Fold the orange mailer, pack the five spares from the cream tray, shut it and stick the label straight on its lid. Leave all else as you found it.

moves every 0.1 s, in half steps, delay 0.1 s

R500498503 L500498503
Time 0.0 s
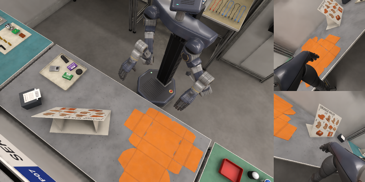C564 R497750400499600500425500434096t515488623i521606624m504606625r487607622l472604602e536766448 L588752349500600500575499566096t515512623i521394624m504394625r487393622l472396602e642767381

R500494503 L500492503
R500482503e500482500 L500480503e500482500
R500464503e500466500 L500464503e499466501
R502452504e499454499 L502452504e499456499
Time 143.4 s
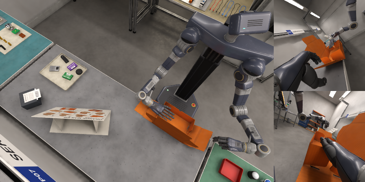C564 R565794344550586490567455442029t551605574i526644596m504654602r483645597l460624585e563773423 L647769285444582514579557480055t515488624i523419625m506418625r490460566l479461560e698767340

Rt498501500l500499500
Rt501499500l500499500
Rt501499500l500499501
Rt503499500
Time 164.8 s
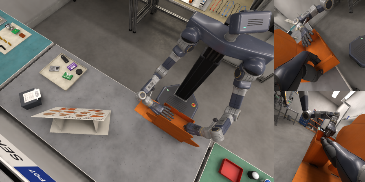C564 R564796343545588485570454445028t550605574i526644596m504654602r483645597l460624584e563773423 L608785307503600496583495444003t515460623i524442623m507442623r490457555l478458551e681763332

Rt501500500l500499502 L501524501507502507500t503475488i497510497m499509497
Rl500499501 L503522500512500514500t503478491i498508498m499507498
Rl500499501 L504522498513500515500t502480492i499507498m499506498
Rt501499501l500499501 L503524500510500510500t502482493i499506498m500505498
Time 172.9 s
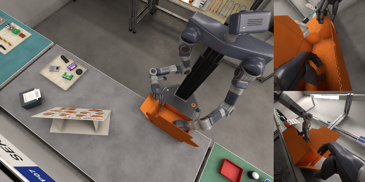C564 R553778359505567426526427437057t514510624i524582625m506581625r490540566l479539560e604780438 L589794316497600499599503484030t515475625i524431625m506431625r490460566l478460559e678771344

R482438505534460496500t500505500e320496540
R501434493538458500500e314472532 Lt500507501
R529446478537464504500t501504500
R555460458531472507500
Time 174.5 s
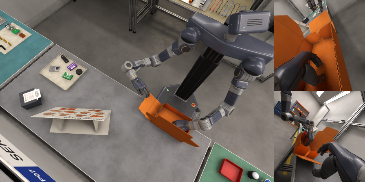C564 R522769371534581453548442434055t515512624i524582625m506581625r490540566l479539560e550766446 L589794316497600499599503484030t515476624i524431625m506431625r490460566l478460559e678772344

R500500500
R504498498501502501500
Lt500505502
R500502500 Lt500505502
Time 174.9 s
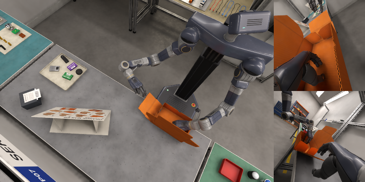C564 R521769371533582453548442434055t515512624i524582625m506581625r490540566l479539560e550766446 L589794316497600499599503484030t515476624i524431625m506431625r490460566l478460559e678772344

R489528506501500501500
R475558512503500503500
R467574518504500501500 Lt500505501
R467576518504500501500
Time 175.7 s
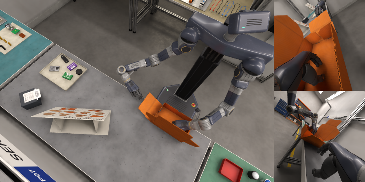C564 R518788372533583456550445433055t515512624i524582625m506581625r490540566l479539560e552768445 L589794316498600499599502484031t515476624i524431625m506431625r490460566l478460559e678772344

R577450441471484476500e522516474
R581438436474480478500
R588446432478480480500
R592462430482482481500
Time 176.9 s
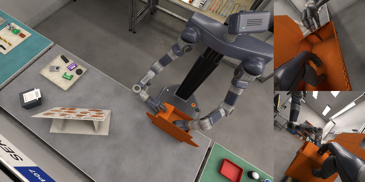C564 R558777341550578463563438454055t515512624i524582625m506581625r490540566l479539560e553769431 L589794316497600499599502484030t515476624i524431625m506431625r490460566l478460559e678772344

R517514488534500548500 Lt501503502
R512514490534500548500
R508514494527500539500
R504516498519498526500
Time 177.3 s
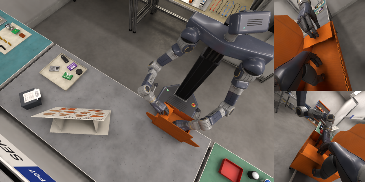C564 R560780340518597486579477443056t515512624i524582625m506583625r490540566l479539560e546763426 L589794315497600499599503484029t515475625i524431625m506431625r490460566l478460559e678772344

R500516500515496519500e481480488
R497516503513494518500
R489512509510496515500 Lt500505501
R481506515507498510500m500499500
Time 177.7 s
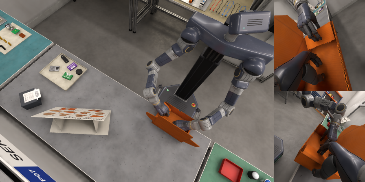C564 R559783341504600497582495444056t515512624i524582625m506583626r490540566l479539560e543759424 L589794315497600499599503484029t516475625i524431625m506431625r490460566l478460559e678771344

R482502513503500506500i500499500m500498500
R492500506503500503500
Ri500497500m500496500
Ri500496500m500495499 Lt500506500
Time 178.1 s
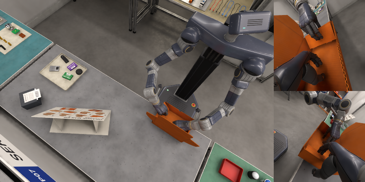C564 R556784343500600500583500444058t515512624i524584625m506585626r490540566l479539560e542759424 L589794315497600499599503484029t515475625i524431625m506431625r490460566l478460559e678771344

Rt500502500i500499500m500498499
R499502501499500499500t500505500m500499499
R497502500496500496500i500501500 Lt499506501
R499502499496500493500t500504500m500499500
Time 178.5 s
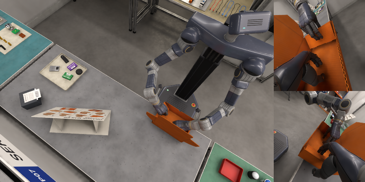C564 R556784343501600499583499444055t515514625i524584625m506585625r490540566l479539560e543759425 L589794315497600499599503484030t515475623i524431625m506431625r490460566l478460559e678772344

R500502500497500494500t500504500m500499500
R500502500497500497500m500499500 Lt500505502
Rt500504500m500499500
Rt500503500m500499500
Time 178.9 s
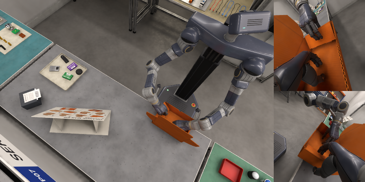C564 R556784343504600497583495444052t515518625i524585625m506585625r490540566l479539560e543760426 L589794316497600499599503484030t515476624i524431625m506431625r490460566l478460559e678772344

Rt500503500m500499500
R499500499504500504500t500503500m500499500
R499500499506500508500t500503500m500499500
R500500500508500512500t500503500m500499500
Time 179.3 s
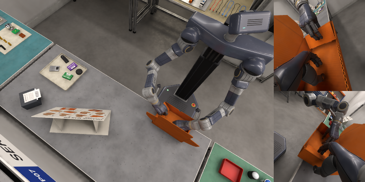C564 R556784342502600498583497444049t515522625i524585625m506585625r490540566l479539560e543759425 L589794316497600499599503484030t515475624i524431625m506431625r490460566l478460559e678772344

R500500500509500511500t500503500m500499500
R500502500506500508500t500503500m500499500
Rt500503500m500499500
Rt500503500m500499500
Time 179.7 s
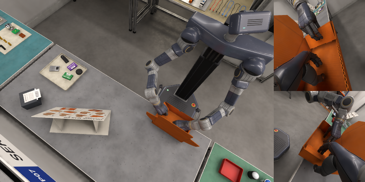C564 R556784343495600503583505444045t515525625i524585625m506586625r490540566l479539560e542758423 L589794316497600499599503484030t515475624i524431625m506431625r490460566l478460559e678772344

Rt500503500m500499500
Rt499503500m500499500
Rt499503500m500499500
Rt500503500
Rt500503500
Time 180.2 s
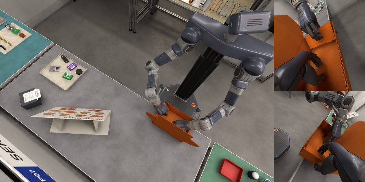C564 R556784343496600502583505444041t515530625i524585625m506586625r490540566l479539560e542758423 L589794316497600499599503484030t515475624i524431625m506431625r490460566l478460559e678772344

hold
Rt500502500
Rt500503500
Rt500503500
Rt500503500
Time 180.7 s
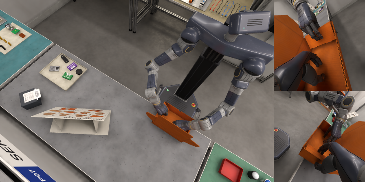C564 R556784343496600502583505444037t515534625i524585625m506586625r490540566l479539560e542758423 L589794316497600499599503484030t515475624i524431625m506431625r490460566l478460559e678772344

Rt500503500
Rt500503500
Rt500501499i500498500
Rt500506498i499495500m500496500r500500498l500500499
Rm500495500l500500498
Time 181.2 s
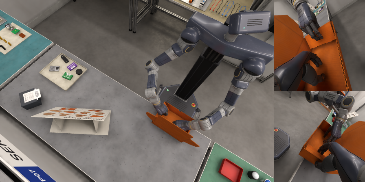C564 R556784343496600502583505444035t515536624i524585625m506585625r490540566l478539559e542758423 L589794316497600499599503484030t515475624i524431625m506431625r490460566l478460559e678772344

Rr500500497
Rt501506498i500496500
Rt501507497i500496500m500496499r500501498l501501499
Rt501508497i500495500l501501499
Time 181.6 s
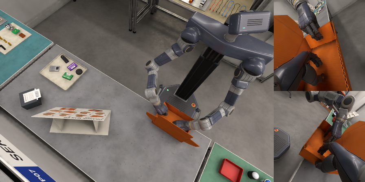C564 R556784343495600503583505444031t515537624i524583625m507584625r490540563l478539558e542758423 L589794316497600499599503484030t515475624i524431625m506431625r490460566l478460559e678772344

Rt501509497m500495499
Rt501510497i500494500r500500499l500500499
Rt501511497l500500499
Rt501511496i500494499m500496499r500500499
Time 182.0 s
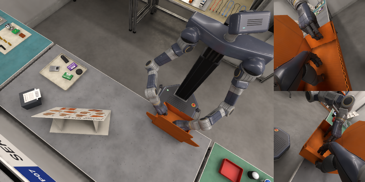C564 R556784343495600503583505444028t515539623i524581626m507581625r490541562l479540556e542758424 L589794316497600499599502484030t515476624i524431625m506431625r490460566l478460559e678771344

Rt501513495i499494499m499495499r500500499l500500499
Rt501514495i499493499m499494499
Rt501515495r500501499
Rt501516494i500493499m500495499
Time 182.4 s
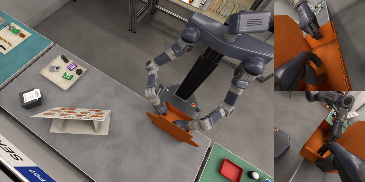C564 R556784343495600503583505444023t515541623i523578625m506578624r490541561l478540555e542758424 L589794316497600499599502484030t515476624i524431625m506431625r490460566l478460559e678771344

Rt502517493i500493499m500494499r500501499l501500499
Rt502517493i500492499m500494499 Lt501504501
Rt502518492m500494499r500500499
Rt502520492i499493499m500494499
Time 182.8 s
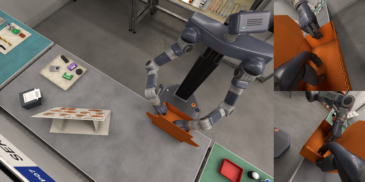C564 R555784343495600503583505444018t515542623i524575625m506575624r490542560l479540555e542758424 L589794316497600499599502484030t515476624i524431625m506431625r490460566l478460559e678771344

Rt502521491i499493499m500494499l500501499
Rt502522490i499492499m500494499r499500499 Lt501503501
Rt502523490i499492499m500494499
R507498496t502524489i499492499m500493499
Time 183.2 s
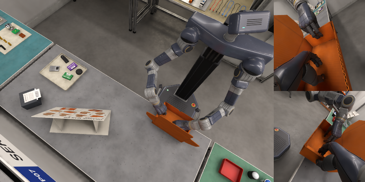C564 R555784343495600503583506444014t515544623i523573625m506573624r490541559l478541554e541758424 L589794316497600499599502484031t515476624i524431625m506431625r490460566l478460559e678771344

Rt502525488i499491498m500493498r500501499l500500499
Rt503526487m500492498 Lt501502501
Rt503527486i499490498m500492497
Rm500491497r500500499
Rt503528485i499489498
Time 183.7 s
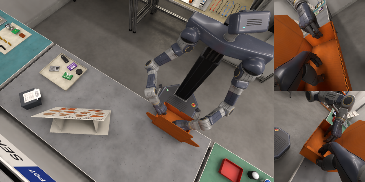C564 R555784343495600503583506444013t515544623i523572625m506572624r490542558l478541553e541758424 L589794316498600499599502484030t515476624i524431625m506431625r490460566l478460559e678771344

Rt503529484m500491497
R507500496498500496500t503530483i499488497m500490497l500500499
R504498498491500486500t503531483r500501499 Lt501502501
R501498499484500477500t504532482i499487497m499489497
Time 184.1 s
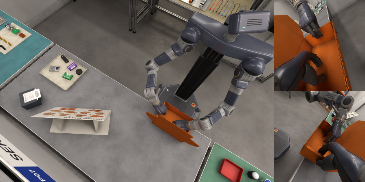C564 R555784344500600500583500444012t515545623i523572625m507572624r490542558l478541552e542759425 L589794316498600499599502484030t515476624i524431625m506431625r490460566l478460559e678771344

R500496500479500470500t504532481m499489496
R500496500478500468500t504532481i499486497m499488496r500500499l501501499
R500496500478500468500t504532480i499486496m500488495
R501496499478500468500t504531481
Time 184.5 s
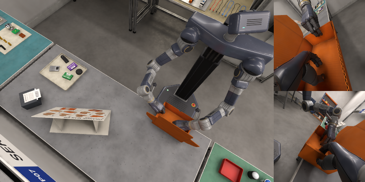C564 R554784344522596485579474445004t515549622i523568624m506568623r490543557l478542551e547764430 L589794315498600499599502484030t515476624i524431625m506431625r490460566l478460559e678771344

R504496498478498468500t504533482i499486496m500488496
R504498498481498471500t504532482m499487495 Lt501501501
R506496497487500482500t504531483i498485495
R507494496t504532481
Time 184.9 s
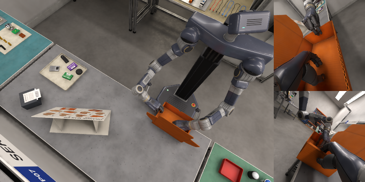C564 R554785344538589473573453450005t515549623i524569625m506569624r490543556l479542551e551767431 L589794315498600499599502484030t515476624i524431625m506431625r490460566l478460559e678771343

Re496498502
hold
hold
hold
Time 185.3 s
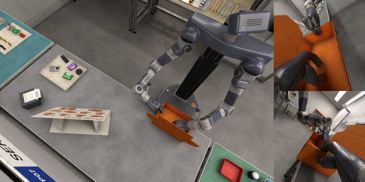C564 R554785344538589473573454450004t514550623i523569624m505569624r490543556l479542551e550767431 L589794315498600499599502484030t515476624i524431625m506431625r490460566l478460559e678772343

R511492494506498508500
R512492492515498522500
R515492490519498529500
R515494490519500529500
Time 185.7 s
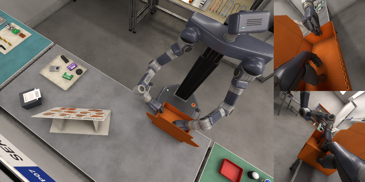C564 R554784344524596484579471446004t514549623i523568624m505568624r490543556l479542551e547764430 L589794316498600499599502484030t515476625i524431625m506431625r490460566l478460559e678772343

R517496491518500528500
R518500489518500528500t505534479i499487496
R518502489519498529500e478474477
R517506488518498528500e479474475
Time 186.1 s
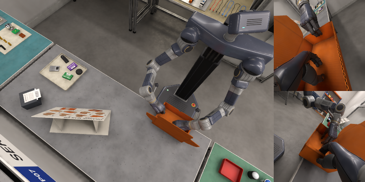C564 R554784344503600498582496443003t514548623i523566623m505567623r490543556l479542551e543760426 L589794316498600499599502484030t514476625i524431625m506431625r490460566l478460559e678771344

R515512490510498515500m500490497 Lt502501500
R515518492
R512524492501500501500t506537477m500490496 Lt503501500
R512530492
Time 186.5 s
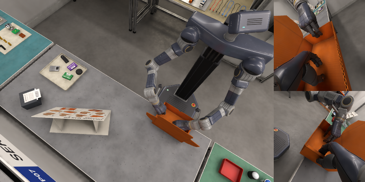C564 R554784344496600502582505443003t514548624i523566623m505566622r490543556l479542551e541758424 L589794316498600499599502484030t514476624i524431625m506431625r490460566l478460559e678771344

hold
Lt504500501
hold
R512526492
R512526492503498497500t506536478 Lt505500501
R511526494500498492500t505534480i499491498m500492498
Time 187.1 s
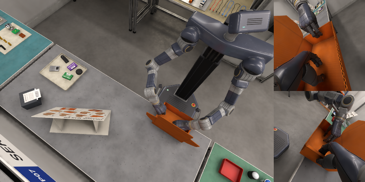C564 R555785343495600501582504443003t514547624i523565623m506565622r490543556l479542551e542758424 L589794316497600499599502484030t514475624i524431625m506431625r490460566l478460559e678771344

R510526495494498486500t505533482m500493499
R507526496492500482500t505532483i499493499m500494499r500500499
R507526496494500483500t505530484i499494499m500495499
R510526495503500497500t504529485i499495499m500496499 Lt505501502
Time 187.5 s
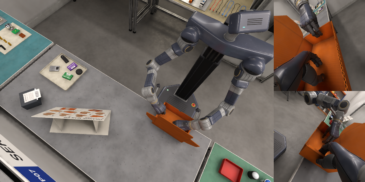C564 R555785343505600494582492444004t514546624i523564624m506565622r490543557l479542551e544761427 L589794316497600499599502484029t514475624i524431625m506431625r490460566l478460559e678771344

R514526491510500510500t504527487i500496499m500497499
R515526490515500514500t504525488i500497499m500498499
R518526489515500514500t503524488 Lt506501501
R517526491512500508500t503523489i500498499m500499500
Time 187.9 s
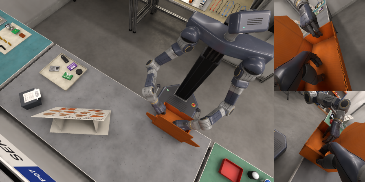C564 R555785343498600499582501443005t515546624i523565624m506565622r490543555l479542551e542759425 L589794316497600498599502484030t514475625i524431625m506431625r490460566l478460559e678771344

hold
R512524492504498498500t503525488i500498500m500499500
Rt503526488m500498500 Lt506501500
Rt503527488i499497500
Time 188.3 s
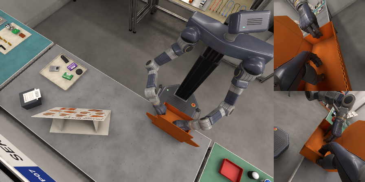C564 R555785343495600501582505443005t515544624i523564623m506565622r490543554l478542551e542759424 L589794316497600498599502484030t515475625i524431625m506431625r490460566l478460559e678771343

R513522495t502521491i499498499
R511516494503500494500t501507498i500499500m500500499
R510508495500500489500t500499500i501501500m500501500r500500501
R507502498497498489500t500498500i501503500m500503500r500500499
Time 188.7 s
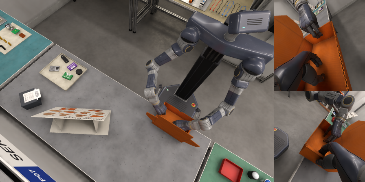C564 R555785343498600500582501443008t515541625i523564624m506564622r490543555l478542551e543759425 L589794315497600499599502484030t516475624i524431625m506431625r490460566l478460559e678771343

R506490500495498490500t500499499i500505500m500504500r500500499 Lt505502501
R503470500498500493500t500499499i500505500m500505500
R500450503t501487498i500508501m500508501r500499502l500498504e481480494 Lt503502501
R500444503t501484498m500506503r500498506l500499503e477474492 Lt503503501
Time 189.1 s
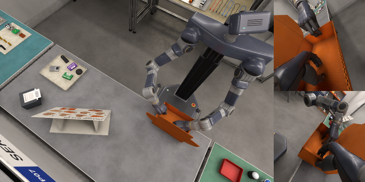C564 R556781342503600498583496444017t514537625i523569624m506569622r490543555l478542551e543759425 L589794315497600499599502484029t517475624i524431625m506431625r490460566l478460559e678771343

R499448501i500503501m500502502l501498506 Lt502503501
R500468500t500495500i500498501m500498502r500499508l501499504
Ri500495501m500495501l500500503
Rl500500502 Lt502503501
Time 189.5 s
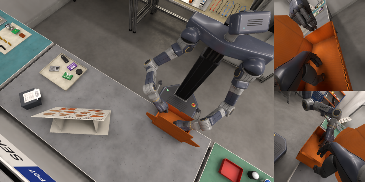C564 R556772343503600498583496444034t515523624i523571625m506571625r490540564l479540557e539755423 L589794315497600499599503484029t516475624i524431625m506431625r490460566l478460559e678771344

Rr500500502l500500502
Rt500501500 Lt502504501
hold
R499502501
Lt502503501
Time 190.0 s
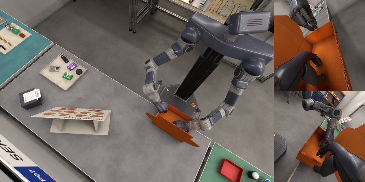C564 R556772343503600498583496444030t515524624i523569625m506569626r490540566l479539559e539755423 L589794315497600499599503484030t516476624i524431625m506431625r490460566l478460559e678771344

Lt501503501
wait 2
Rt500492500i500509500m500509500 L503470503t502514501i500490500m500490500
R497500500t500485500i500515500m500515500 L504418501t502522500i500485500m500485500
R486496503497500497500 L515392492502510504500t500515499e492464446
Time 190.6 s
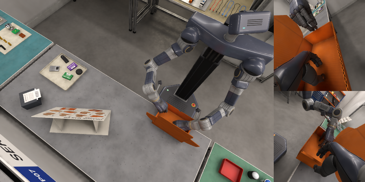C564 R555772343503600498583496444038t515521624i523573626m506573626r490540566l479539559e539755423 L589789315498600500599502484042t517483625i524426625m507426625r490460566l478460559e677770340

R474492511496500496500 L532402486502524504500t498505499m500493500
R465496514496500496500 L558428470502538504500t498498500
R462500511496500496500 L579458453502546504500
R478502506 L594488440503544506500
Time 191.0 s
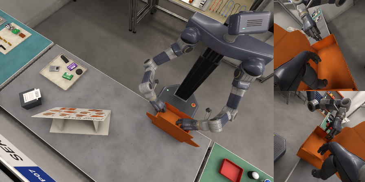C564 R549771345506600495582492444059t515509624i523584625m506584626r490540566l479540559e538755426 L598771310495600501593505464061t515492624i524416625m507416625r490460566l478460559e679762330

R493504502499498499500 L594510437503536506500
R501516501 L561526461503522503500
R501532501500500500500 L524534489
R500536503 L503536503
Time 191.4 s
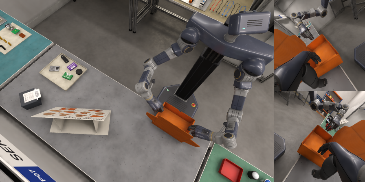C564 R547774345507600494583491445060t515509624i523584625m506584626r490540566l479540559e539756426 L614774300492600505582509444061t515491625i524416625m507416625r490460566l478460559e684761329

R499534504 L500532503
R500534503m500501501 L500530500m500499502
Ri501500500m501500502
Li500500501m500499504
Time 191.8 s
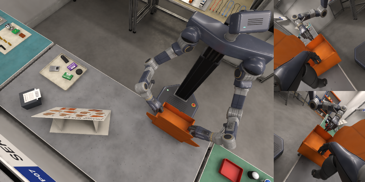C564 R547776345509599491582487444061t515509624i523585625m505585623r490540566l479539559e540757427 L614776300489599505582511444060t515491625i524416625m506416622r490460566l478460559e684761329

Rm501499503 L500526500
Rm501499504 Lm500498505
Ri501499501
R500524500 L500522500m501498505
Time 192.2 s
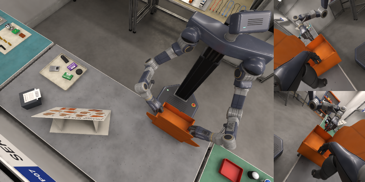C564 R547776345510599490582487445061t515509624i524585625m506585623r490540566l479539559e540757427 L614776300489599505582512444061t515491625i524416626m506416623r490460566l478460559e684761329

R500502500m501499504 L501500499
R504480496i501499500m501499504 L496480499
R525478474510500510500i500499500m501499503e483472471 L466478510494500489500
R542484457509500511500m499500500 L444482522492500488500m500501499
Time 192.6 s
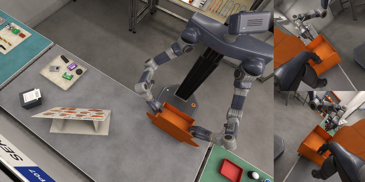C564 R547774343508599494582490444060t515509624i525584626m507584627r490540566l479539559e538754424 L612773300492600505583509444062t515491625i524416626m507414628r490460566l478460559e682759327

R533492471505500510500i499501500m499500498 L461492518494500492500m499502498
R512496492502500504500 L489498509m499501498
L500498503m500500498
Lm500500499
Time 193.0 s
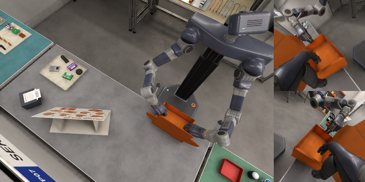C564 R552772338503600498583496444060t515509624i524584626m506584626r490540566l479540559e537752420 L606772302497600502583503444061t515491625i524416626m506416626r490460566l478460559e679758326

hold
hold
L503500500
hold
hold
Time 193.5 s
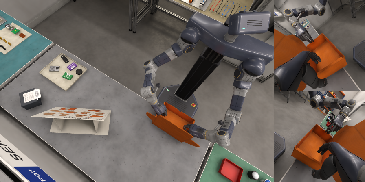C564 R552772338503600498583496444060t515509624i524584626m506584626r490540566l479540559e538752420 L606772302497600502583503444061t515491625i524416626m506416625r490460566l478460559e679758326

hold
Rt500509500i500493499m500491499 Lt500492500i500507500m500508500
Rt500512500i500489499m500488499 Lt500488500i500511500m500512500
Rt500512500i500488500m500488500 Lt500489500i500511500m500512500
Rt500509500i500494500m500495500 Lt500490500m500505500
